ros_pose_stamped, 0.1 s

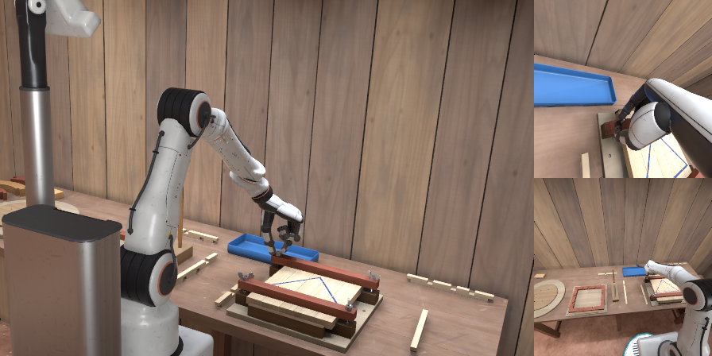R 682 -50 115, 0 1 -100, 78 -63 -1, 11, tips 17 43 176, 23 87 178, 9 62 104, -14 57 92, -30 55 83. Base. Camera -825 -661 790, 88 39 -27, 42 -91 6
pose: {position: {x: 0.6824, y: -0.0496, z: 0.1146}, orientation: {x: -0.903, y: -0.429, z: -0.005, w: 0.005}}
gripper: {position: 0.0106}
thumb: {thumb_x: 0.0167, thumb_y: 0.0431, thumb_z: 0.1763}
index: {index_x: 0.0226, index_y: 0.0875, index_z: 0.1776}
middle: {middle_x: 0.0092, middle_y: 0.0624, middle_z: 0.1045}
ring: {ring_x: -0.0140, ring_y: 0.0569, ring_z: 0.0924}
little: {little_x: -0.0302, little_y: 0.0555, little_z: 0.0834}
base: {forward: 0.0000, left: 0.0000, turn_left: 0.000}

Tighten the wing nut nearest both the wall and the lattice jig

pose: {position: {x: 0.6809, y: -0.0526, z: 0.1155}, orientation: {x: -0.957, y: -0.292, z: 0.003, w: -0.001}}
gripper: {position: 0.0000}
thumb: {thumb_x: 0.0225, thumb_y: 0.0606, thumb_z: 0.1723}
index: {index_x: 0.0241, index_y: 0.0729, index_z: 0.1736}
middle: {middle_x: 0.0092, middle_y: 0.0617, middle_z: 0.0994}
ring: {ring_x: -0.0139, ring_y: 0.0569, ring_z: 0.0883}
little: {little_x: -0.0293, little_y: 0.0565, little_z: 0.0795}
base: {forward: -0.0001, left: -0.0001, turn_left: 0.000}
